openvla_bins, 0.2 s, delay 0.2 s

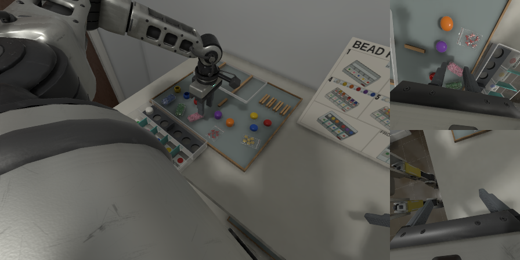R 309 209 341, -35 24 90, 71 -56 42, 110. L 35 -78 643, 0 60 80, -61 64 -48, 39. Base. Head 50 53. Camera 1341, 0 -61 -80

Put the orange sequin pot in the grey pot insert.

128 128 128 128 128 128 255 151 136 131 128 132 134 90 128 128 128 128 128
